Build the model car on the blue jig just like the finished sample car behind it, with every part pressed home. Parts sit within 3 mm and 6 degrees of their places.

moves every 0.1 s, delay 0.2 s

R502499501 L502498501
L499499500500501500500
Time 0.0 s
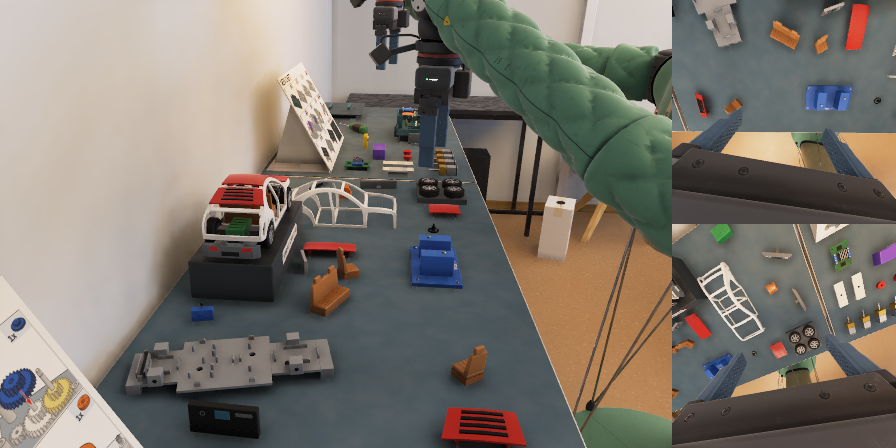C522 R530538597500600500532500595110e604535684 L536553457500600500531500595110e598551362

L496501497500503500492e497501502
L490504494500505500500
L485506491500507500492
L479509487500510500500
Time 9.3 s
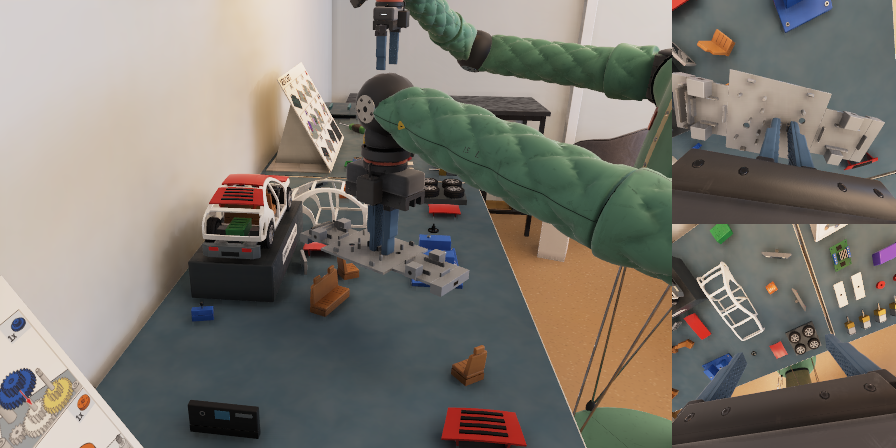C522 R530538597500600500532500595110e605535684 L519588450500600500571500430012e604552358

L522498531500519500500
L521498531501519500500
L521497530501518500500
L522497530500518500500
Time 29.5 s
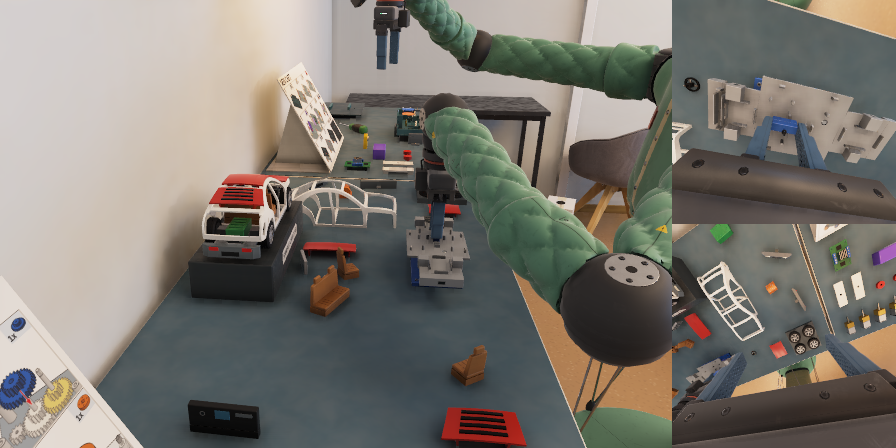C522 R530537597500600500532500595110e604535684 L548603501500600500490500400033e577573382

hold
hold
L501509500
L501507500
L501506500
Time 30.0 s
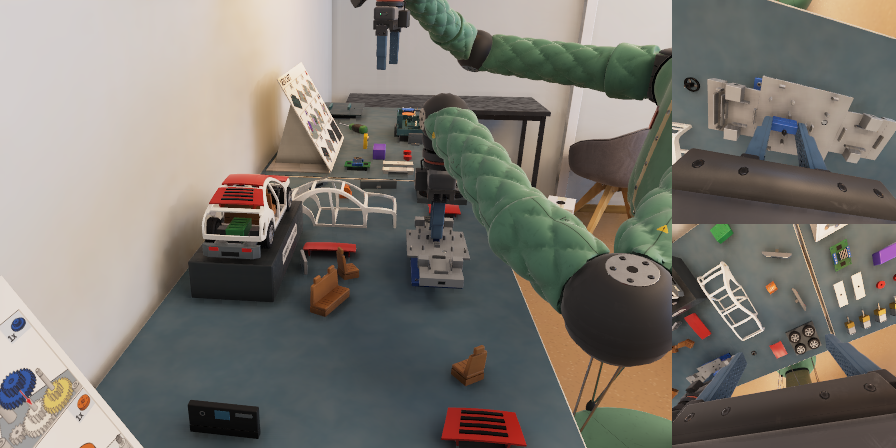C522 R530537597500600500532500595110e604535684 L548603501500600500490500400033e577573382

L501504500
L501502500
L501501500
L501499500
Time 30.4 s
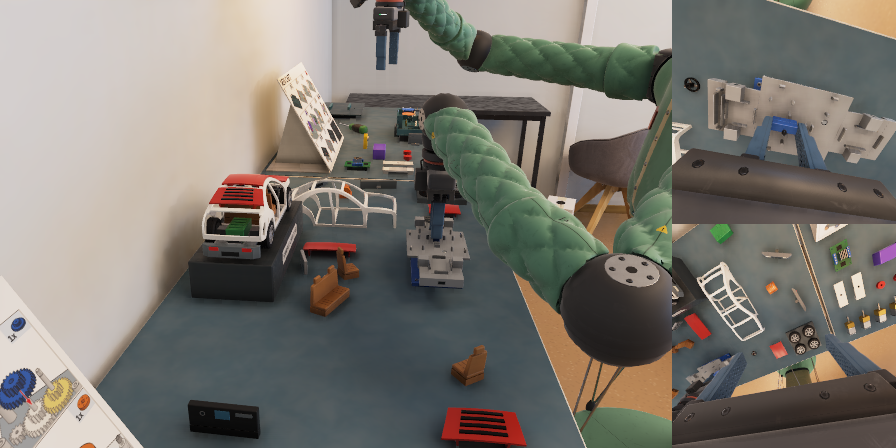C522 R530538597500600500532500595110e604535684 L548603501501600500490500400033e577573382

L501497501
hold
hold
hold
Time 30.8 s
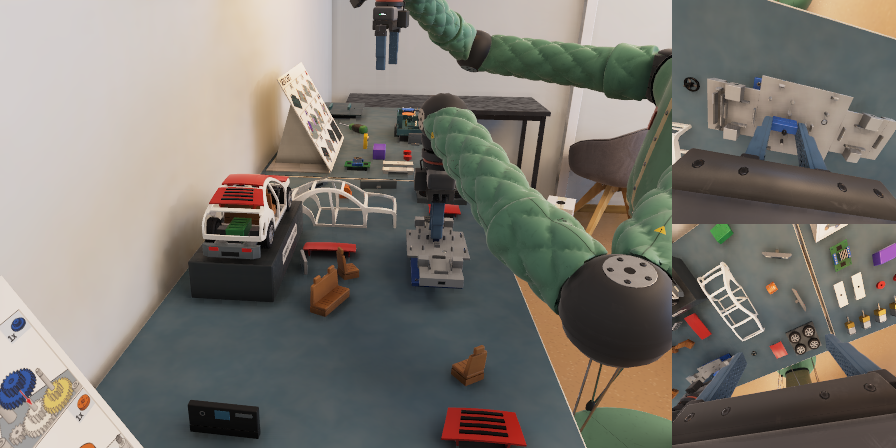C522 R530538597500600500532500595110e604535684 L548603501501600500490500400033e577573382

L501495501
L501492501
L501491500
L501491500500499501500
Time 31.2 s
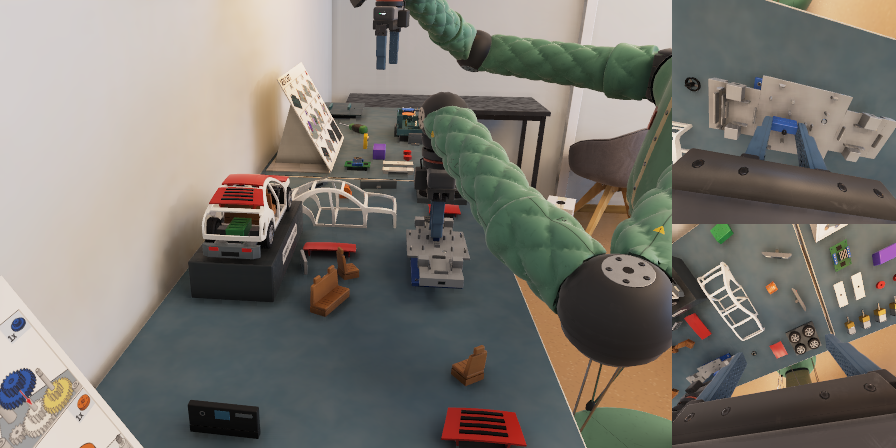C522 R530537597500600500532500595110e604535684 L548602501501600500490500400033e576573382

L502494501500493500500
L502497501500485500500
L501499500500480500500
L501499500500478500500e497500502
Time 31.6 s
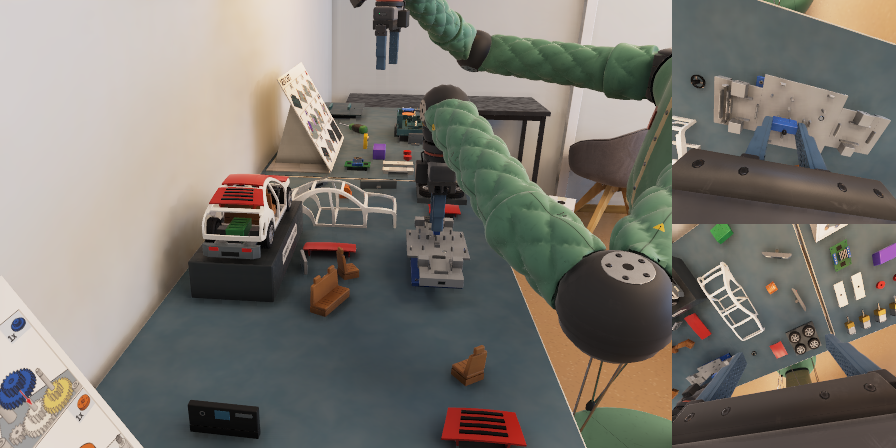C522 R530537597500600500532500595110e604535684 L548600501500600500494500400033e576572382

L501499501500475500500
L501498501500470501500
L502498500500466500500
L502499500500463500500
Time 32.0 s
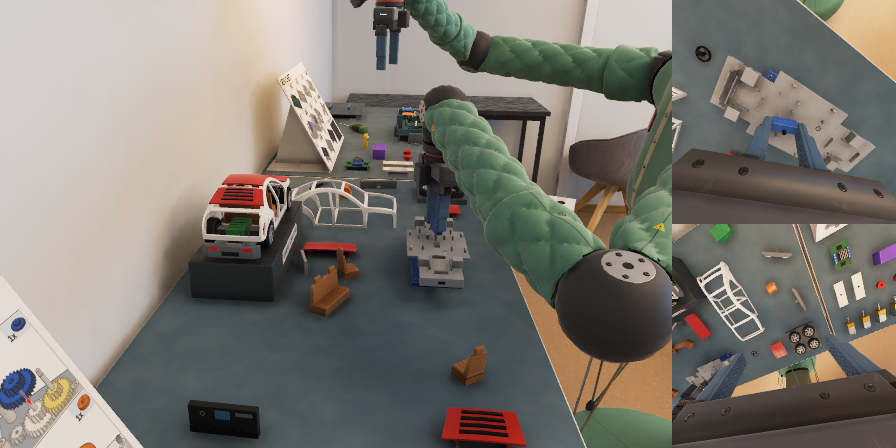C522 R530538597500600500532500595110e604536684 L548600501500600500528500404033e575572382

L501498501499458500500
L501498501499454500500
L501499501500452501500
L501499501500449501500
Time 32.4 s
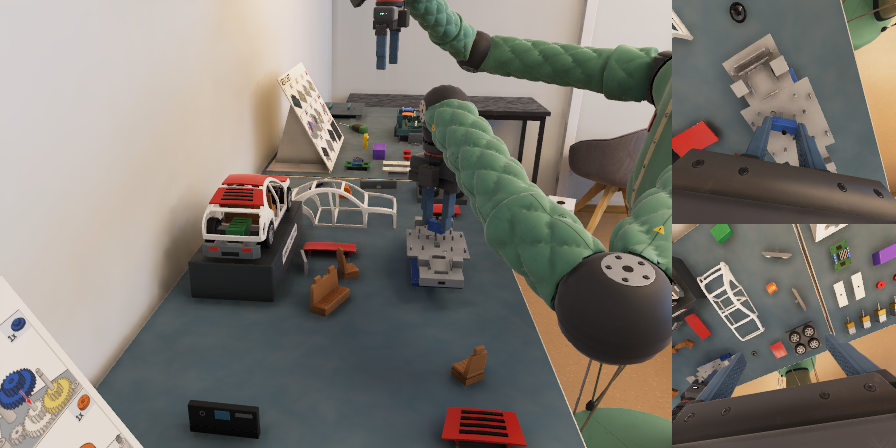C522 R530537597500600500532500595110e604535684 L548600501500600500575500434033e575573382

L501498500500448500500
L501498500500448500500
L502499500500450501500
L502499501500452501500
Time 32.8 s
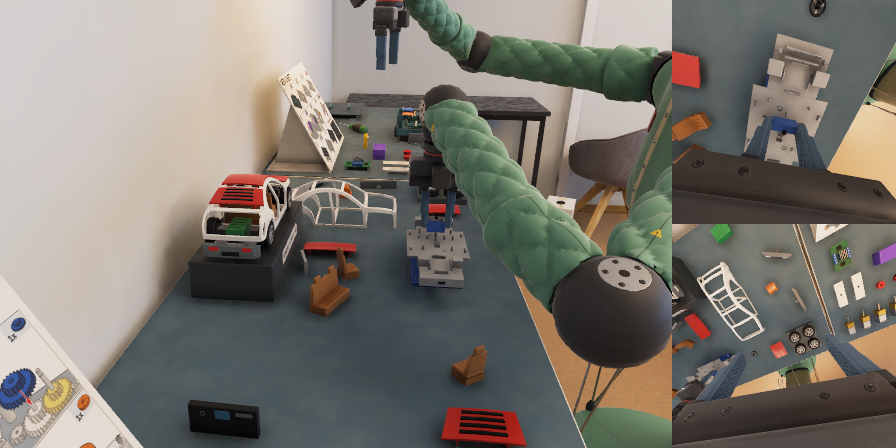C522 R530537597500600500532500595110e604536684 L547600501500600499600500501033e575574383

L501498501500456500500e498502503
L501498501500460500500
L501498500500464500500
L502499500500468500500
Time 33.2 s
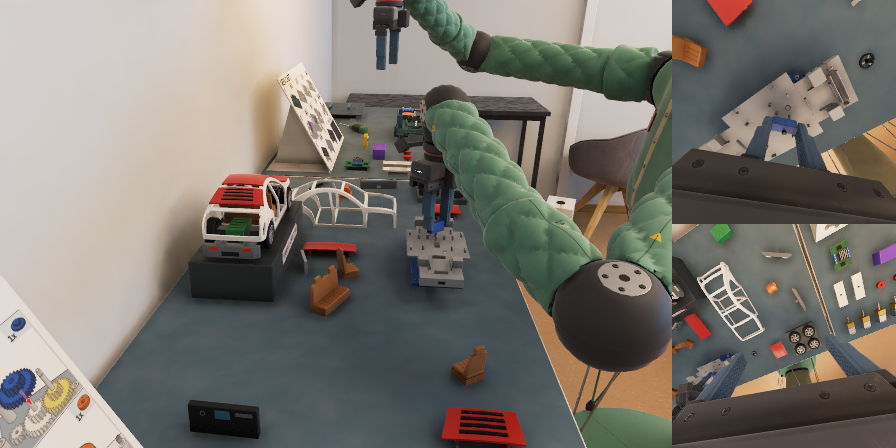C522 R530537597500600500532500595110e604535684 L547600501500600499575501566033e576575383

L501499501500473500500
L501499501500476501500
L502498500500479501500
L502498500500482500500e498496501
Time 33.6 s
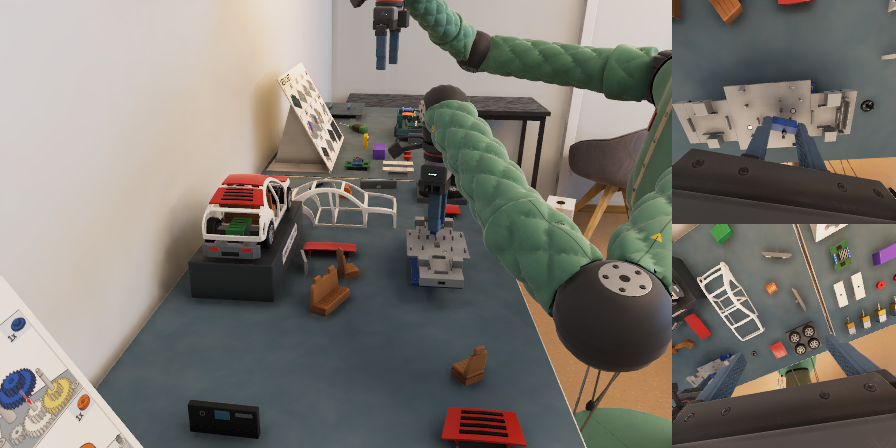C522 R530537597500600500532500595110e604535684 L547600501500600499535501594033e576575383

L501498501500490500500
L501498501500496500500
hold
hold
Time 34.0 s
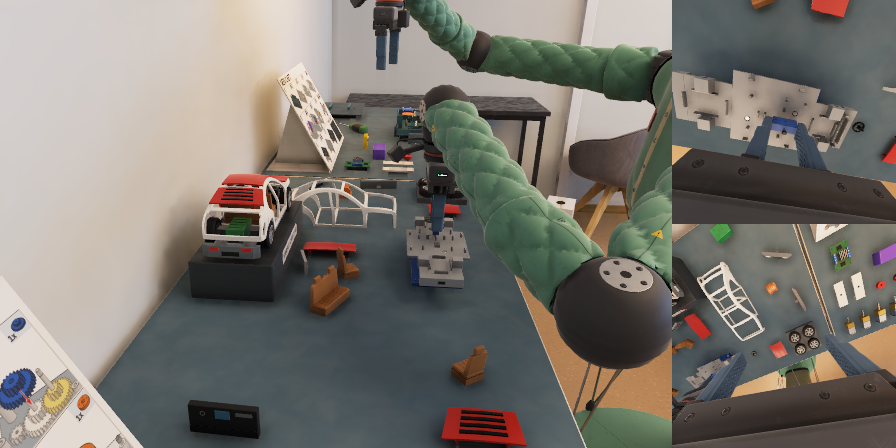C522 R530537597500600500532500595110e604535684 L547600501500600499510501599033e576574383

L502500500
L503502501
L503502501
L502502501
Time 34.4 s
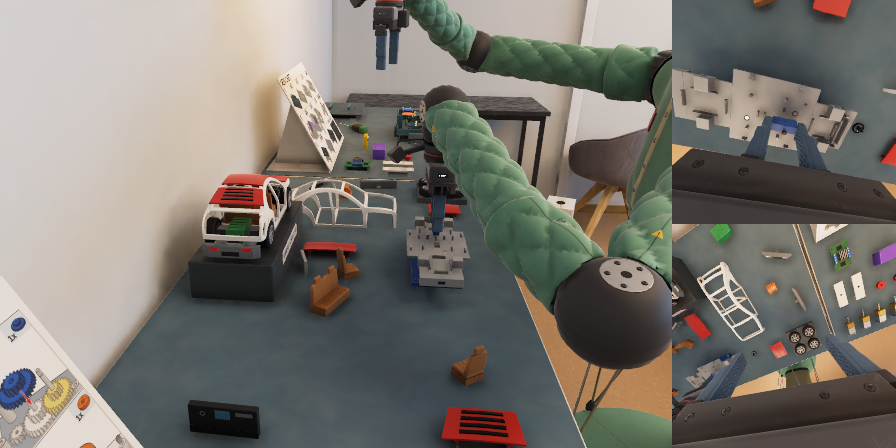C522 R530537597500600500532500595110e604535684 L548600501500600499510501600033e576574383

L501503501
L501503501
L501503500
L501503500
